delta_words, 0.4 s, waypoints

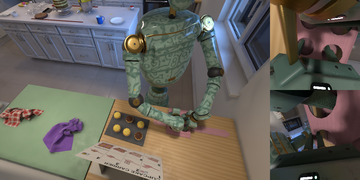R 258 897 494, 16 61 77, -12 79 -60, 13. L 315 924 395, -31 95 7, 21 0 98, 70. Base. Camera 940, -3 79 62, 100 4 0

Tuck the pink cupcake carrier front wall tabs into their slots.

R down 3 near 2 tipleft 1 close 7 L right 1 down 7 near 1 tipaway 0 B500500500
